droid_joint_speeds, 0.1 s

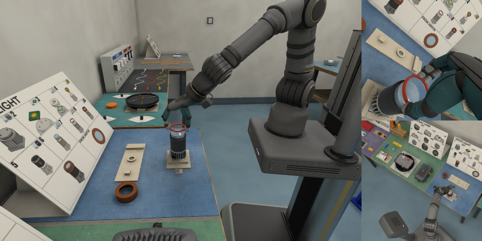R joints -48 9 -14 114 -43 37 72, 460 190 954, 1 -6 -100, 99 -14 2, 46, tips 13 9 105, 18 67 105, 4 68 105. Torso joints 505. Base. Camera 377 730 1256, 12 -88 -45, -99 -13 0

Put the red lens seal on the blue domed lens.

[0.00, 0.01, 0.00, 0.02, -0.02, -0.01, 0.03, 0.62, 0.000, 0.000, 0.000, -0.003, -0.010, -0.003, 0.000, 0.000, 0.000, 0.000, 0.000, 0.000, 0.00]
